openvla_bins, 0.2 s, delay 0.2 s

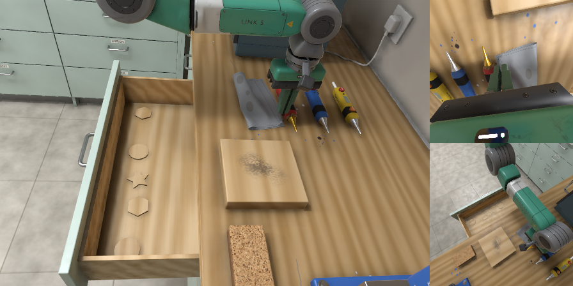R 166 -87 740, -12 67 73, -98 3 -19, 4. Base. Camera 680, 12 -67 -73

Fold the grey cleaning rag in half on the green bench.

126 118 131 132 107 107 26 128 128 128
